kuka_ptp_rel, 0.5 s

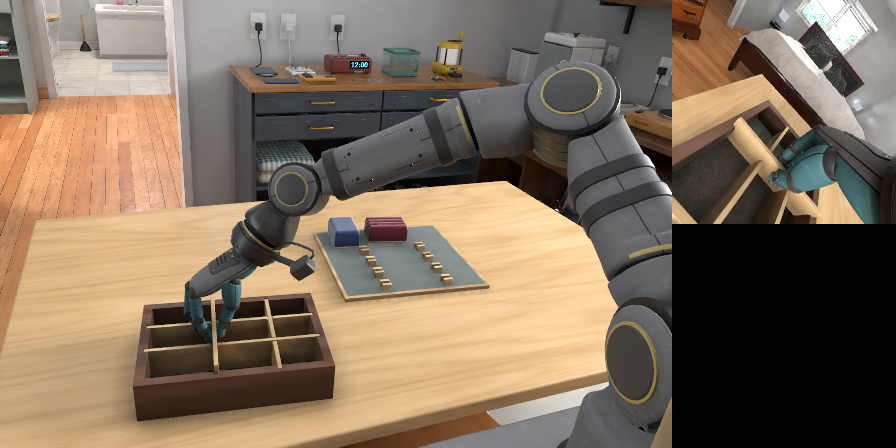R joints 14 53 62 98 -28 29 -39, 422 335 57, 2 1 -100, 7 100 1, 0, tips 13 34 105, 18 46 105, 3 46 106. Torso joints 479. Base. Camera -178 414 503, 84 -33 -43, -34 -94 6

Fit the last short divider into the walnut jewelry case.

PTP_REL {A1 -0.28, A2 0.68, A3 -0.36, A4 -0.26, A5 -0.15, A6 -0.34, A7 -0.21}
